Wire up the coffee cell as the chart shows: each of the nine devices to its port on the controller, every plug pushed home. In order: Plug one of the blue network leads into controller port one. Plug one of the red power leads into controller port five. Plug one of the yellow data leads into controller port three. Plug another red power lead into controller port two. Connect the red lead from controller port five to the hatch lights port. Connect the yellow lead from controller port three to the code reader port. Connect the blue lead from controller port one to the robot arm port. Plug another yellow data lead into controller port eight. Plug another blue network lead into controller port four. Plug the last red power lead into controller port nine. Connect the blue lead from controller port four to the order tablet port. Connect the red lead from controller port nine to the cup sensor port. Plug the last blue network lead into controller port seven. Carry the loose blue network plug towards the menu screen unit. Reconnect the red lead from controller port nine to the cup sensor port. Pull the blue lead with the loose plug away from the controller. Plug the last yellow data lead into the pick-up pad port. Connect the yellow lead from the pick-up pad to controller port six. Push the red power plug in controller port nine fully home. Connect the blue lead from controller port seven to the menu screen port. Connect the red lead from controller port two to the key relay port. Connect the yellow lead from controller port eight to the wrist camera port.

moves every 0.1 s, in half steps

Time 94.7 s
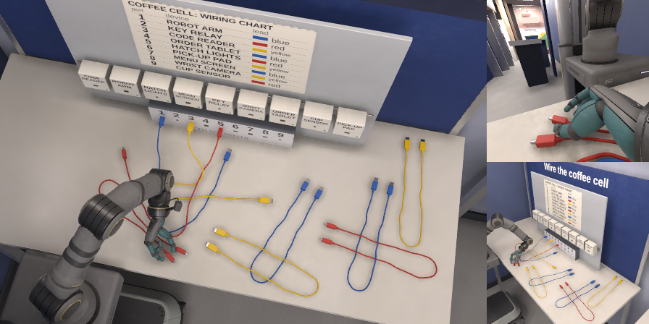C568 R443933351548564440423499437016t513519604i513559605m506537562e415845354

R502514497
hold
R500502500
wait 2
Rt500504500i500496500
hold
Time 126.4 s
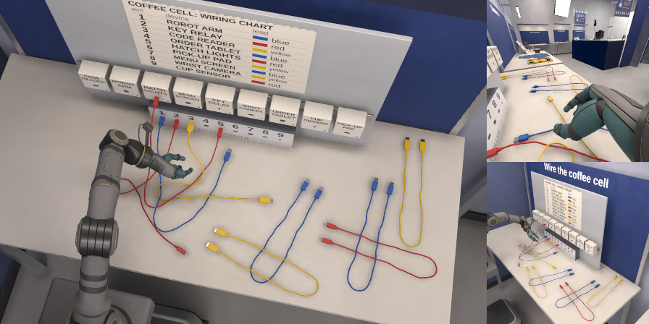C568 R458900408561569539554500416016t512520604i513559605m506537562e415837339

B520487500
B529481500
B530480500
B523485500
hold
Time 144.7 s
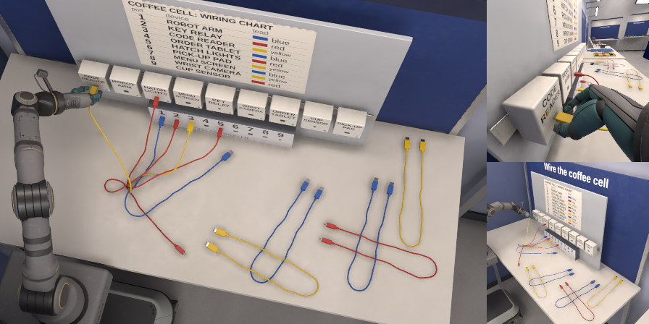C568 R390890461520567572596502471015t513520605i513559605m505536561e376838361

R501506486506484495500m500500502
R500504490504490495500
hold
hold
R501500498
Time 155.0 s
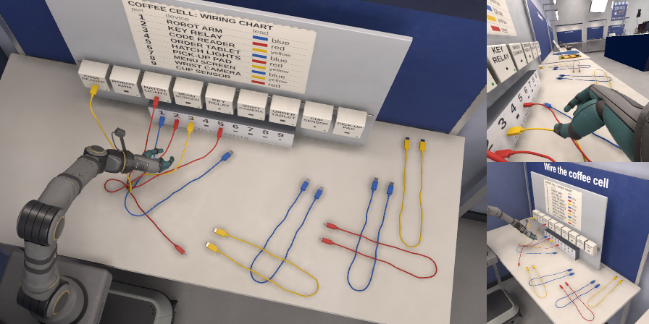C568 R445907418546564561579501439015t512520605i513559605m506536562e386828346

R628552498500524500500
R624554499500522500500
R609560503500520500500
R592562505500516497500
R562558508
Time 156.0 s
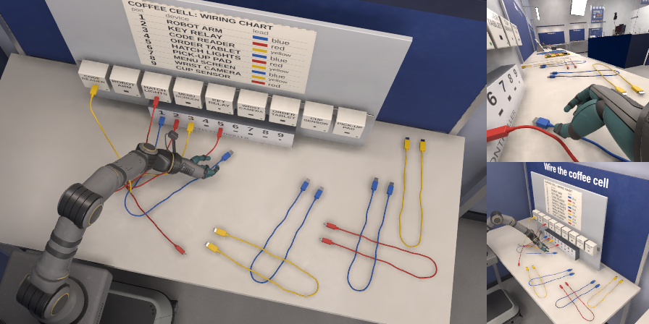C568 R475926419557564551567500426015t512520605i513559605m506536562e401847361

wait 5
R498498499
hold
hold
R500500500
hold
hold
R515502514
R530508526
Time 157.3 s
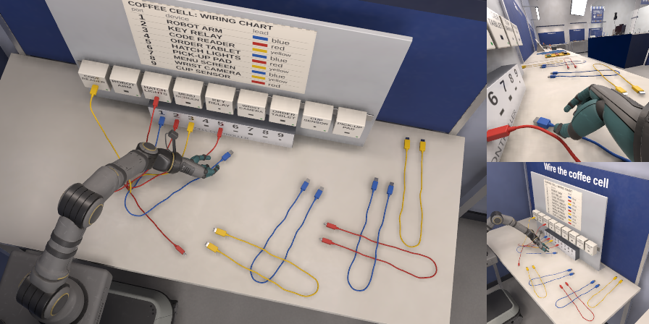C568 R476926420557564551567500426015t512520605i513559605m506536562e401847361

R542516537502502501500
R546524538
R537532531
R526536522
R513530513t501500500
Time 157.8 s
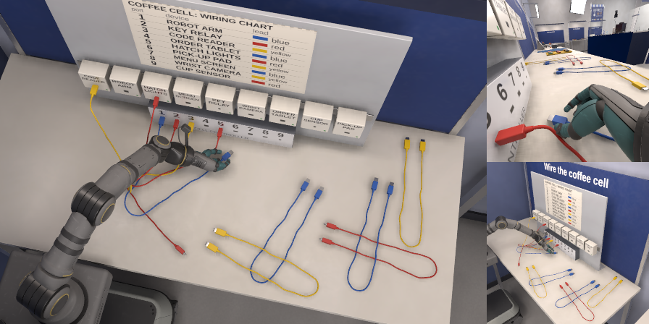C568 R483932426557564551566501425015t512520605i513559605m506536562e406858365

R508522506
R503512502
hold
hold
hold
R500500500t500505500i500497501
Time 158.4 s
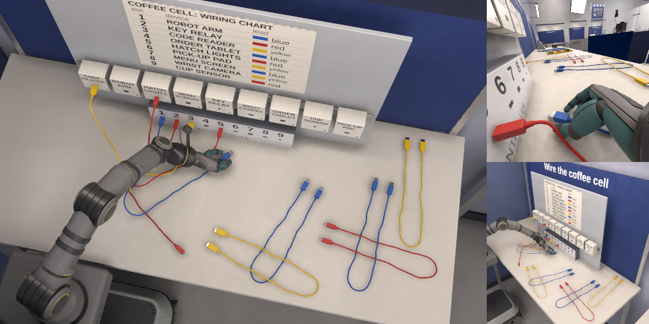C568 R484934427557564551566501425015t513520605i513559605m506536562e406861366

hold
Rt500505500i500495500
Rt499504500i500493500
Rt500504500i501494500
Rt500504500i501494500
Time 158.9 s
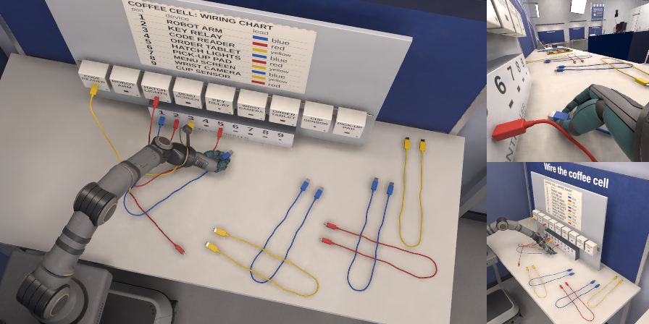C568 R484934427557564551566501425005t513527605i513552606m506536562e406861366

Rt500501499i500497499
Rt500507498i501491497m500500499
Rt501513496i502486495m500500497
Rt502516495i503484494
Rm500500497
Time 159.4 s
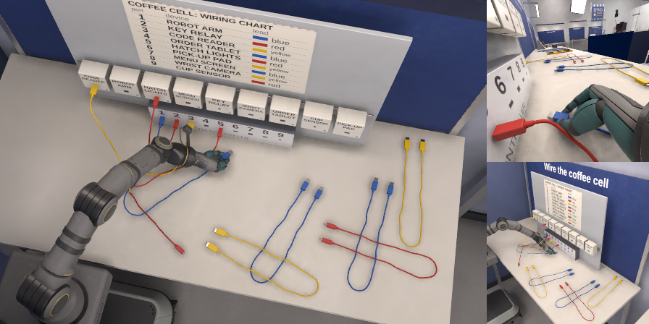C568 R484934427557564551566501425003t513527605i514549605m506537559e406861366

Rm500500497
Ri502485495
Rm500500497
hold
hold
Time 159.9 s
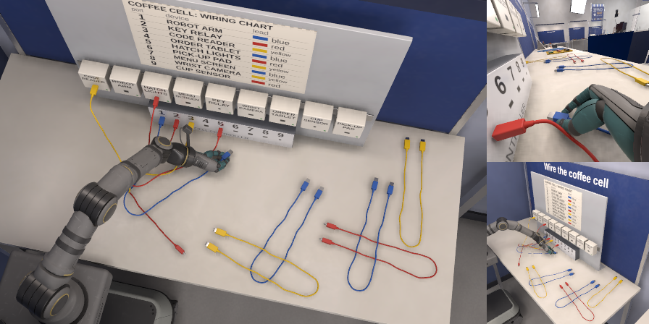C568 R484934427557564551566501425003t513527605i514549606m506537555e406861366

R493474492m500500498
R485446481498500499500
R477422455
R471416430m500501499
R468422407500498500500
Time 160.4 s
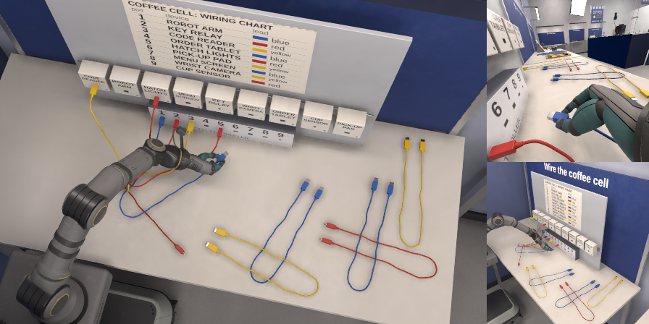C568 R480922419557564551567500425004t513527605i514549606m506537553e403849361

R460432398500496500500
R438444410500490500500
R414452434499484502500
R393462468497476500500
R381472497497472500500
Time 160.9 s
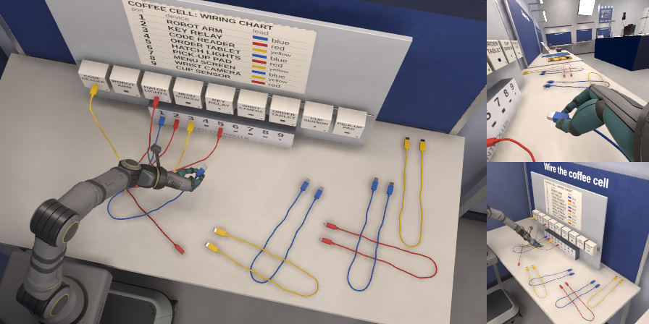C568 R463910405551564557574500433004t513527605i514549606m506538553e392830346

R377478516500470500500
R382480523500470500500
R401484520499474502500
R425488516499480502500
R457494510
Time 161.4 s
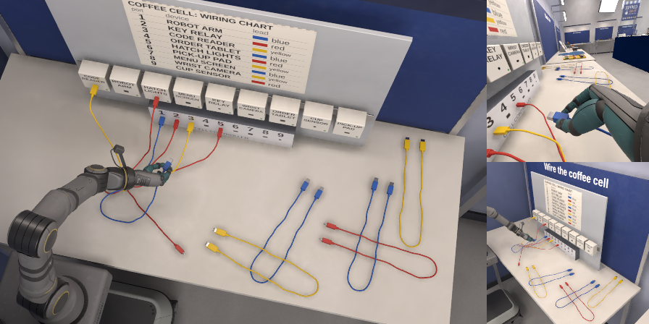C568 R443907408541564565585500447004t513527605i514549606m506538553e383824338

R481498505500494500500
hold
hold
hold
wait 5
R478488506500494500500
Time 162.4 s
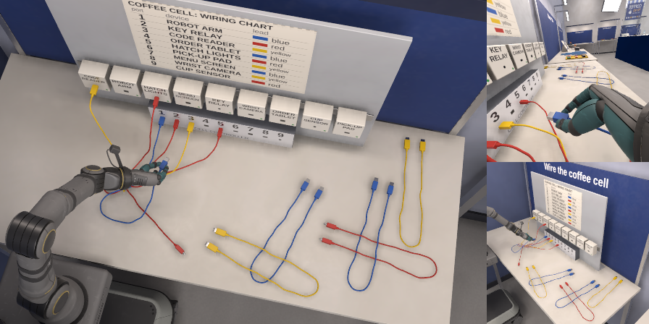C568 R440907409539564566586500450004t513527605i514549606m506538553e382823337

R451476511500488500500
R421464517500480500500
R403456521500474500500
R392450526499472502500
R390450531499470502500
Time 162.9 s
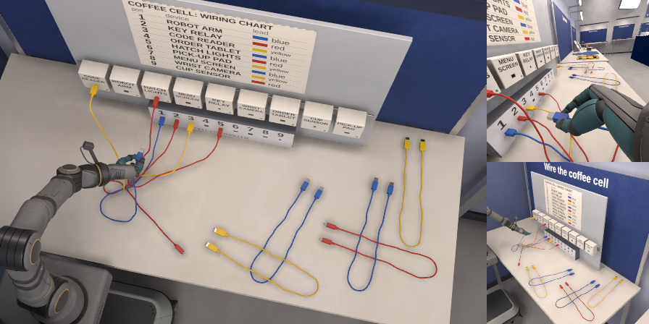C568 R421898413528564572593500464004t513527605i514549606m506538553e376821329

R398452548499472502500
R414456565500474500500
R448468591500482500500
R482480609500488500500
R507490619
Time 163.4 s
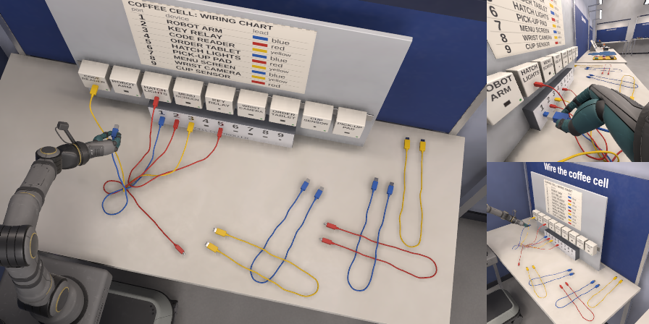C568 R407891430517565574598500478004t513527605i514549606m506538553e374821331

R522492615
R526494601
R524494584
R518494562
R513494543
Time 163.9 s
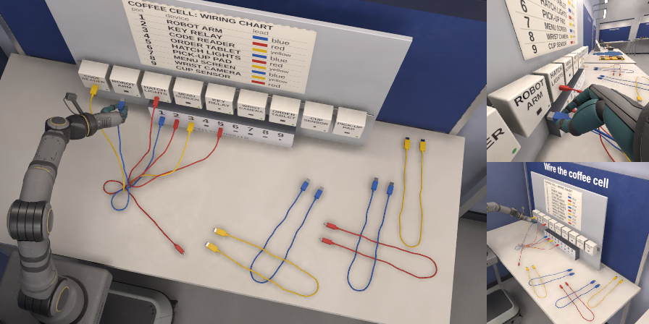C568 R411890449516565574598500479004t513527605i514549606m506538553e379827346

R507496523
hold
hold
hold
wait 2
R502498501497506500500
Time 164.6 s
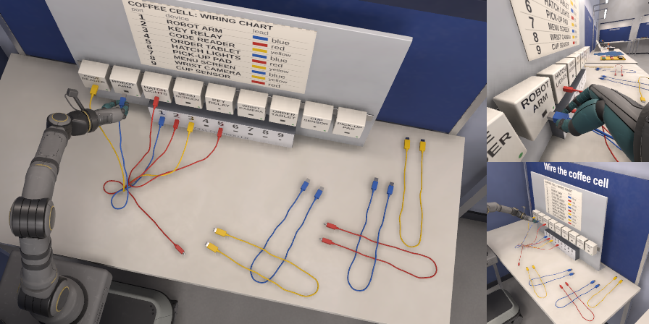C568 R412889451516564575598500479004t513527605i514549606m506538553e380828349

R503498502496510499500
R500498503494510501500
R500500503496508502500
R502498501497506500500
R502500501
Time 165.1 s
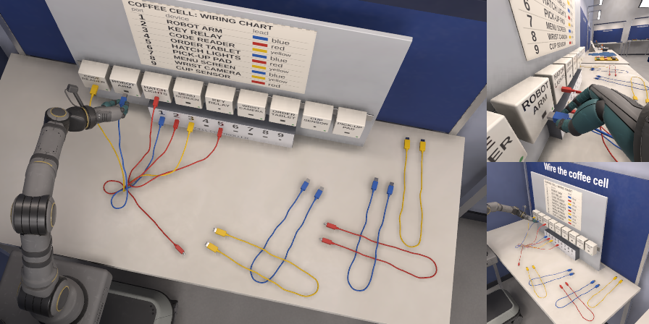C568 R412889451521567572596499473004t513527605i514549606m506538553e380830351

hold
hold
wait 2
R502500501502500501500
R500500503503498500500
R502500507
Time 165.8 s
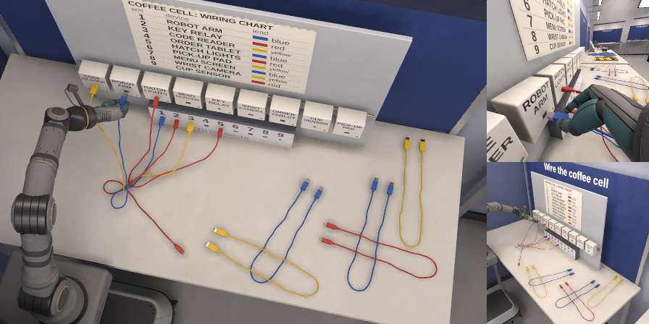C568 R412889452521566572596499473004t513527605i514549606m506538553e380830351

R503500510
R504500511
R504500511
R503500512500504503500
R503500512502506504500
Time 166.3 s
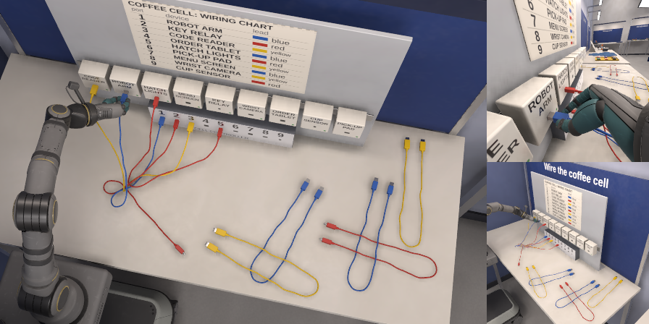C568 R412890454521566572596500472004t513527605i514549606m506538553e380831353

R501500511
hold
hold
hold
Rt503517494i503483493
R501502506500502503500t503518494i503481492
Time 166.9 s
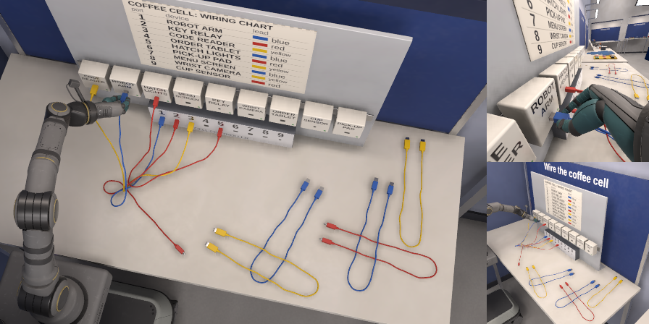C568 R412889455522566572596501471003t512528604i514550606m506538553e380832354

hold
R501500508t503518494
R501500511t503518494
R502500514
Rt505518494
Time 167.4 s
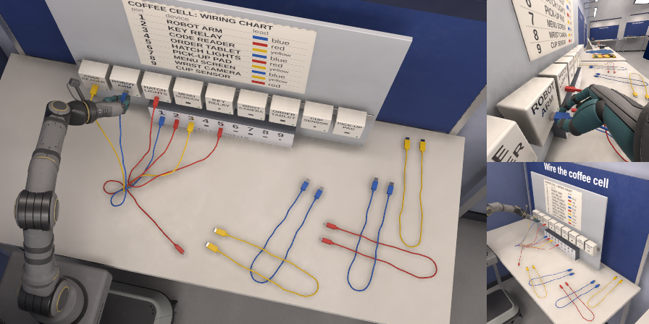C568 R412889455522566572595502469002t511529604i519549606m506538553e381833355

hold
hold
R501502511500504500500t507520492i499477489
R500504513502508501500t508526488i500471484
R499504514t508527488
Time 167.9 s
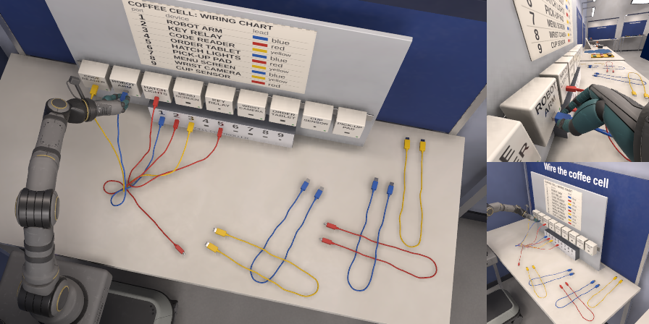C568 R412889456523566572594503467003t511528604i513549606m506538553e380833356

R501504511t509528487i506472485
R503502512i506473486
R505502514i506473486
R505502514
R505504514
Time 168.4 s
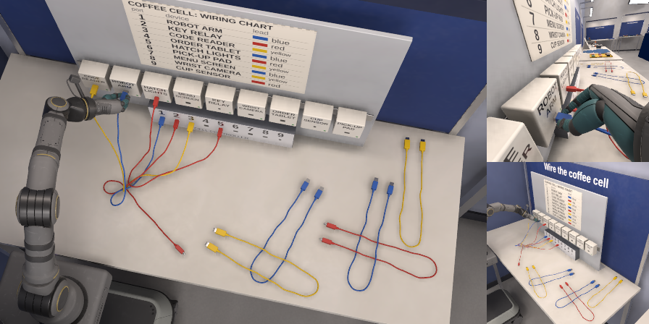C568 R412889456524566571594503466003t511529604i513549606m506538553e380834357

hold
hold
hold
R504504511498490499500t510531484i507470483
R507504510500482497500t510532483i507469482
R509504512500482497500
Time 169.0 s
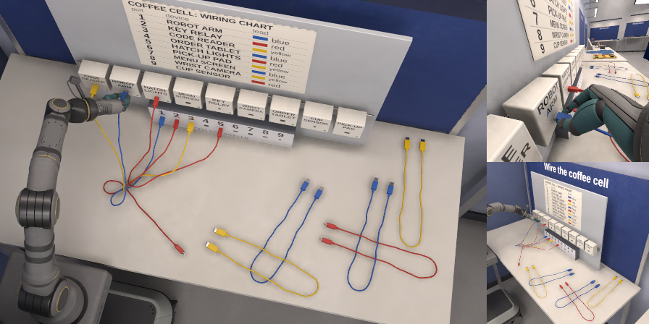C568 R413889457521566572596501471002t511529604i513550606m506538553e381834356

R509502515
R506504515
hold
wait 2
R502504507t505517494i503483493
R502504504t500501500i500499500
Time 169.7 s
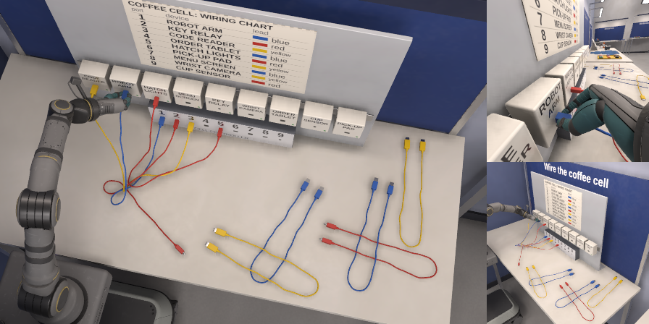C568 R413889458519566573597501474003t512529604i513550606m506538553e381833355

R502504501t500499500i500501500
R501504498t500499500i500501500
R500502490t500498499i500501499
R496500482i500502499
R495498476t501492499i500508499m500499503
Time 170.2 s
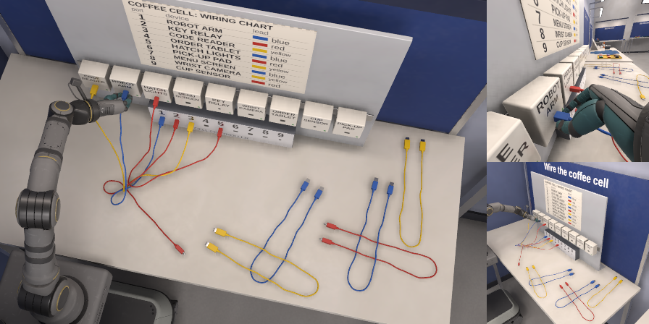C568 R413890456519566573597501474007t512525604i513553605m506538553e381832354

R497498475t501493500m500498504
R497500480t501496500i500505500m500499506
R498500486t500499501m499500505
R499500492i500500501m499501505
Ri500499500
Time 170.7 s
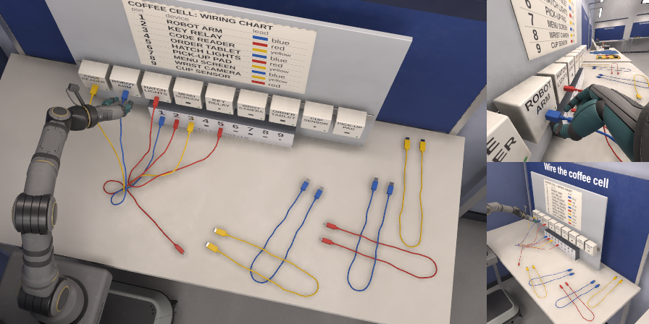C568 R412890453519565573597501474016t512519604i513560605m505536561e380830351

Rm500500502
hold
hold
R500482474500498500500
R500470447500494500500
R514478413500486500500
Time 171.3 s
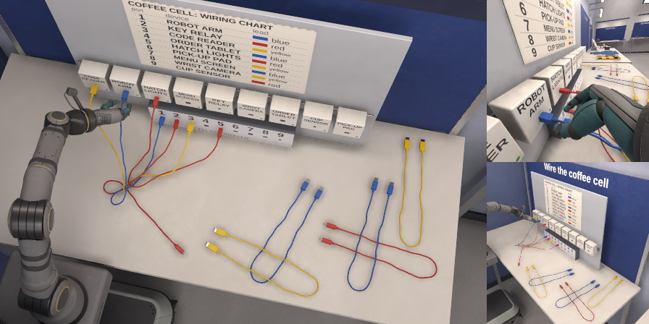C568 R412887447517565574597501476016t512519605i513559605m505536562e380828347

R534500393500476500500
R555528386500470500500
R565546389500466500500
R561552401499468502500
R553550415499470502500
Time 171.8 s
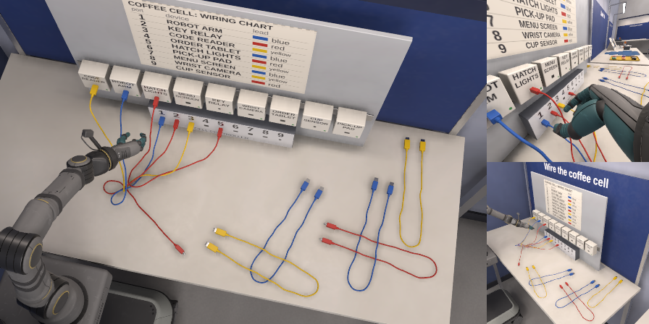C568 R423893425501564576600500498016t512519605i513559605m505536562e377820328

R547544425499474502500
R545542431497476500500
R543540435497478500500
R540538438498478499500
R544540436500476500500
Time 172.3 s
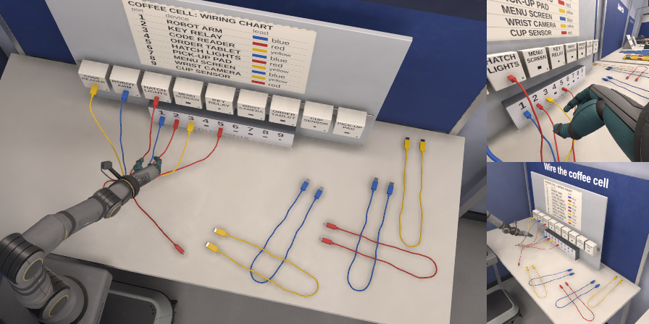C568 R432902410489565575599500515016t512519605i513559605m505536562e378820323

R549544429500472500500
R552550419500468503500
R557554410500466503500
R558556405500464503500
R551550418499468502500
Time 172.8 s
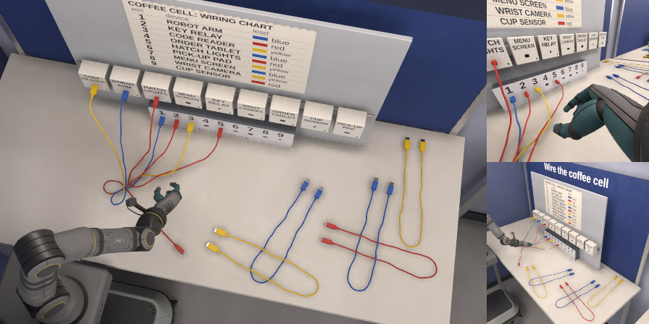C568 R444912392472564571593500537016t512519605i513559605m505536562e388822326

R540540435499474502500
R522524461
hold
hold
hold
hold
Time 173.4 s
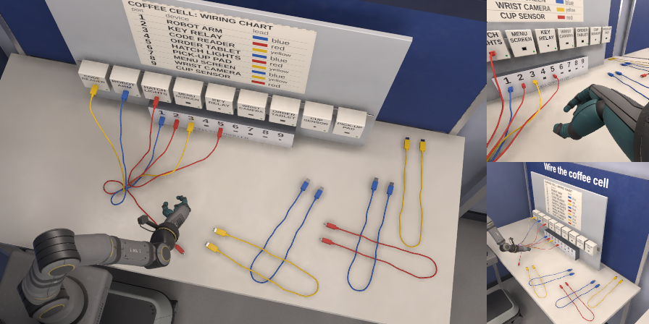C568 R447916385465564568589501545016t512519605i513559605m505536562e397825328

R502500501 B499497500
B497487500
B494474500
B491460500
B488450500
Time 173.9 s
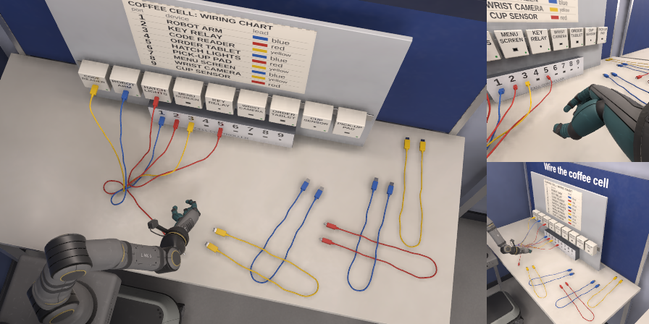C568 R457916381465565568589501545016t512519605i513559605m505536562e406825324

B486443500
B486440500
B486441501
B487445501
B488452500
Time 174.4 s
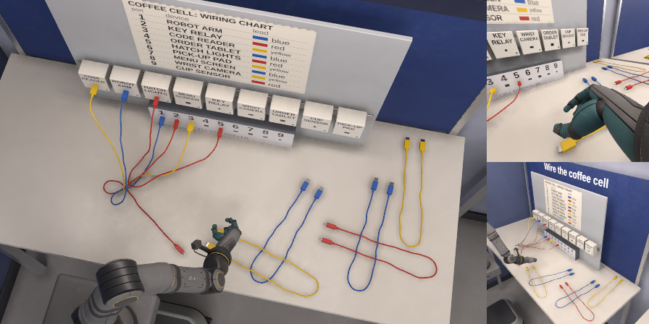C568 R485916367465564568589501545016t512519605i513559605m505536562e434825310

B491463500
B494476500
hold
hold
hold
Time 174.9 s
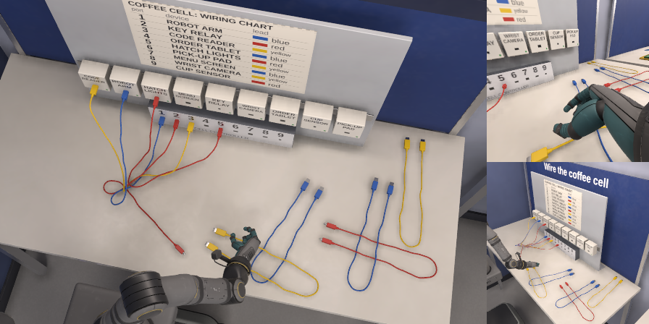C568 R495916362465565568589501545016t512519605i513559605m505536562e444825305

hold
hold
R503500502500488500500
R505502504500474500500
R508504503500458500500
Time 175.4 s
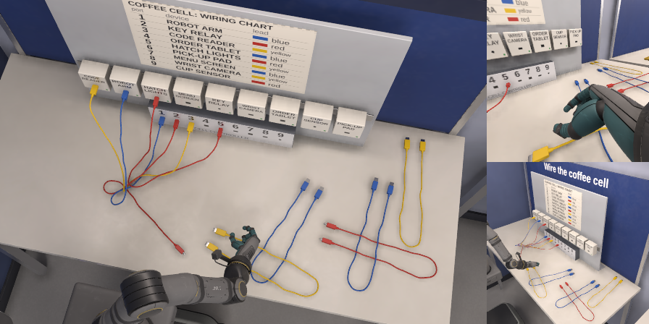C568 R495916363461565566586501550016t512519605i513559605m505536562e446826305

R508504503500448500500
R509504505500442500500
R509506505500440500500
R508510503502440501500
R505514504502440501500
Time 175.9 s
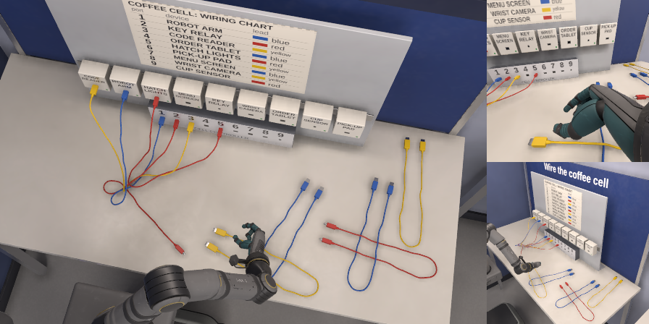C568 R496917363438565545559500581016t512519605i513559605m505536562e457834310

R498526506502448501500
R494538508500456500500
R491540508500472500500
R490534507
R492522504
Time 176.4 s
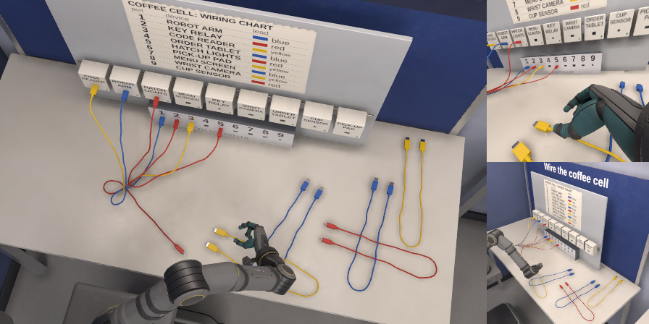C568 R495924363428564526533500594016t512519605i513559605m505536562e466843314

R496510502
hold
hold
R484504505500502500500
R464508510500504500500
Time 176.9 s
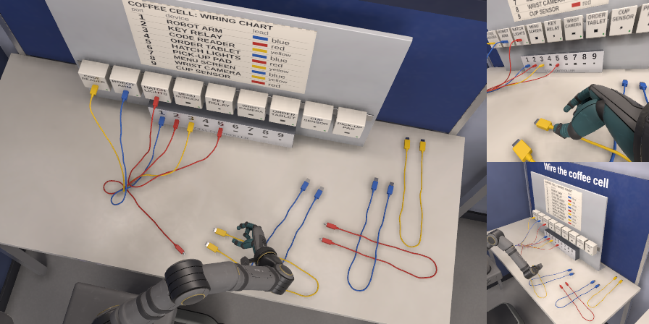C568 R493926364428564526534500594016t512519605i513559605m505536562e466844315

R449516514500506500500
R443524515498506499500
R455532513498506499500
R470534510
R484530505500502500500
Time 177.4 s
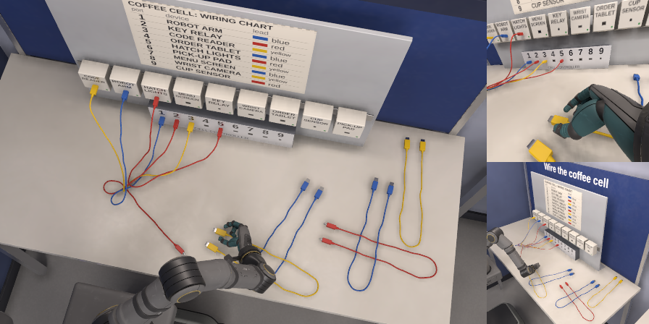C568 R484932366429565529538500593016t512519605i513559605m505536562e463841316

R493522502
hold
hold
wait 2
Rt500506500i499496500
hold
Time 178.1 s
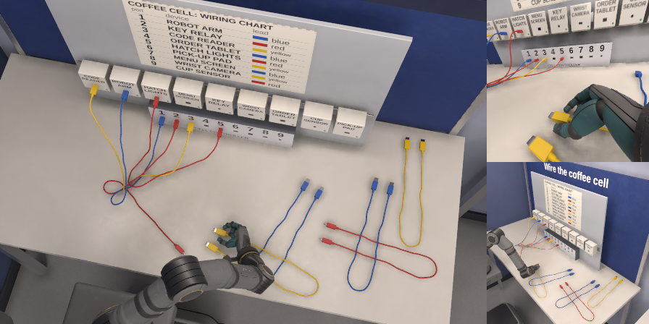C568 R483934366429564529538500593014t512521605i513558605m505536562e464843316

Rt500506500i500496500
Rt500505500i500495500
Rt500505500
Ri500499500
Rt501506498i501495498m500500499
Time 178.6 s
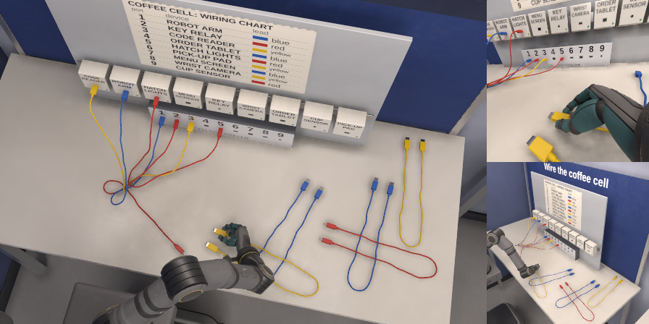C568 R483934366429564529538500593006t513527605i513554606m505536562e464843316

Rt501511496i502488496m500500497
Rt502515494i503484494
Rm500500497
Rt501515495i502485495m500500497
hold
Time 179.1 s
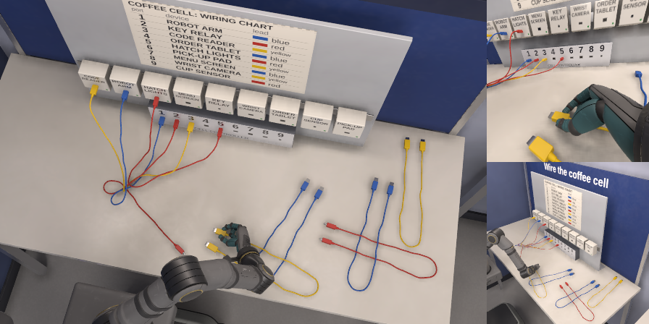C568 R483934366429564529538500593004t513528604i513553605m505537558e464843316

Rm500500497
hold
hold
R508470496m500500498
R515436494
R519400492
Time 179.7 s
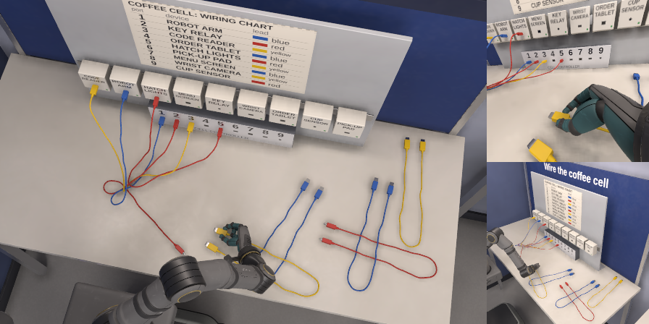C568 R484932366429564529538500593004t513528604i513553605m505537555e463840315

R516378492m500501498
R511366496500502500500
R506366499502506501500
R502386504502520501500
R502412504502532501500
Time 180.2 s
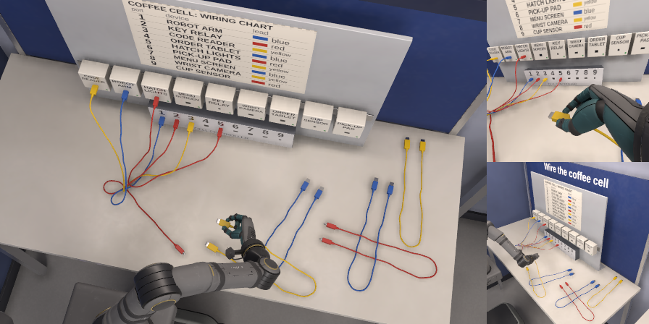C568 R487906365430565531540500592004t513528604i513553605m505538553e450829309

R502446507500542500500
R501472508500546500500
R503490510499548502500
R503496510502548501500
R503500510500548500500
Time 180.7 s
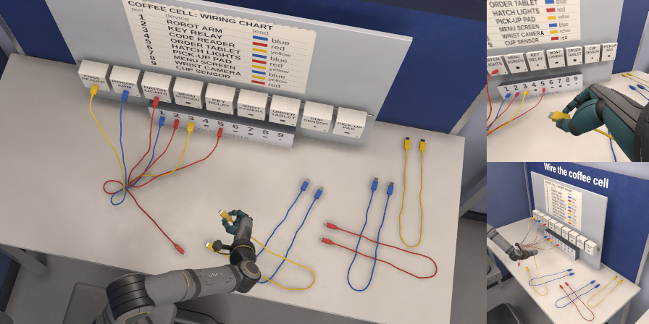C568 R488896368444564553569500572004t513528604i513553605m505538552e438822302

R503500510500548500500
R501500508500548500500
R500500510500548500500
R501500511500548500500
R503500512500548500500
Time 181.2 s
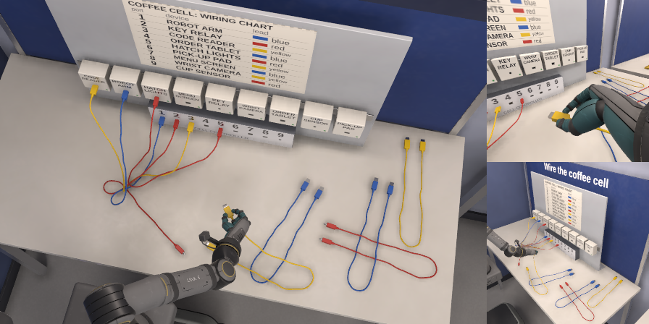C568 R489896370467564569590500544004t513528604i513553605m505538552e428820296

R506500515500548500500
R511500516498546499500
R517500521497544500500
R523500523499542502500
R528500529500540500500
